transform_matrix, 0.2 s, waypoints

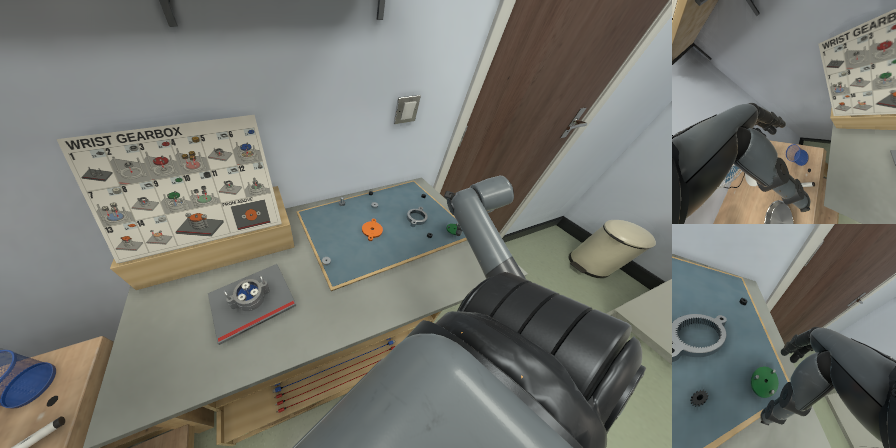R 284 -717 66, -1 -2 -100, 38 -93 1, 83, tips 17 -3 124, 28 97 125, 6 96 125, -13 40 67. L 479 217 432, 0 0 -100, -92 -40 0, 96, tips 17 13 122, 29 -106 123, 6 -107 125, -18 -107 121. Base. Head -38 45. Camera 113 -51 602, 55 -44 -71, -62 -78 0
right matrix: 0.925 0.380 -0.006 0.284 0.379 -0.925 -0.018 -0.717 -0.013 0.014 -1.000 0.066; gripper: 0.083; thumb: 0.017 -0.003 0.124; index: 0.028 0.097 0.125; middle: 0.006 0.096 0.125; ring: -0.013 0.040 0.067
left matrix: 0.395 -0.919 -0.003 0.479 -0.919 -0.395 0.000 0.217 -0.001 0.003 -1.000 0.432; gripper: 0.096; thumb: 0.017 0.013 0.122; index: 0.029 -0.106 0.123; middle: 0.006 -0.107 0.125; ring: -0.018 -0.107 0.121
base: 0.000 0.000 0.000
head: -0.671 0.786

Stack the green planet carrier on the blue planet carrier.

right matrix: 0.928 0.372 -0.007 0.283 0.372 -0.928 -0.019 -0.718 -0.014 0.016 -1.000 0.063; gripper: 0.084
left matrix: 0.393 -0.919 -0.003 0.480 -0.919 -0.393 0.000 0.218 -0.001 0.003 -1.000 0.432
